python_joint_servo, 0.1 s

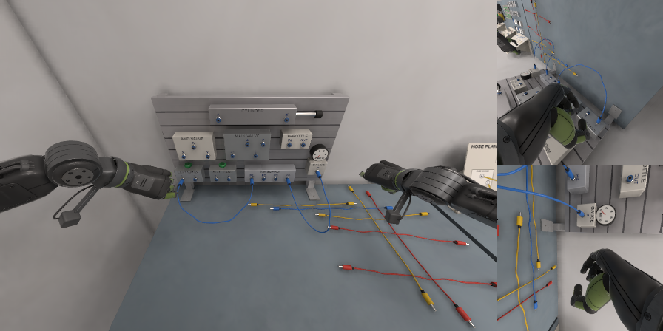R joints 90 83 -94 114 43 -49 1, 518 -442 1055, 40 -58 -71, 83 56 1, 13, tips 17 27 106, 17 67 108, 6 43 74, -10 40 66, -21 39 60. L joints 115 74 -107 125 86 -54 -65, 468 265 1094, 73 24 -64, 7 90 42, 13, tips 17 -27 107, 17 -67 108, 6 -43 74, -10 -41 66, -21 -39 60. Torso joints 466. Base. Head 0 37. Camera 108 -1 1448, 80 0 -60, 0 -100 0
right.servo_j([1.574, 1.446, -1.640, 1.997, 0.745, -0.851, 0.025])
right.gripper.move(0.013)
right.move_thumb(0.017, 0.027, 0.106)
right.move_index(0.017, 0.067, 0.108)
right.move_middle(0.006, 0.043, 0.074)
right.move_ring(-0.010, 0.040, 0.066)
right.move_little(-0.021, 0.039, 0.060)
left.servo_j([2.004, 1.288, -1.876, 2.175, 1.499, -0.934, -1.126])
left.gripper.move(0.013)
left.move_thumb(0.017, -0.027, 0.107)
left.move_index(0.017, -0.067, 0.108)
left.move_middle(0.006, -0.043, 0.074)
left.move_ring(-0.010, -0.041, 0.066)
left.move_little(-0.021, -0.039, 0.060)
torso.move(0.466)
base.move(0.000, 0.000, 0.000)
head.move(-0.001, 0.648)

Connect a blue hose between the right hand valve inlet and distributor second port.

right.servo_j([1.520, 1.405, -1.676, 1.871, 0.643, -0.824, 0.137])
right.move_thumb(0.016, 0.026, 0.106)
right.move_little(-0.021, 0.039, 0.059)
left.servo_j([1.997, 1.287, -1.881, 2.175, 1.490, -0.926, -1.124])
left.move_thumb(0.017, -0.027, 0.106)
left.move_middle(0.006, -0.043, 0.075)
left.move_ring(-0.010, -0.040, 0.065)
torso.move(0.469)
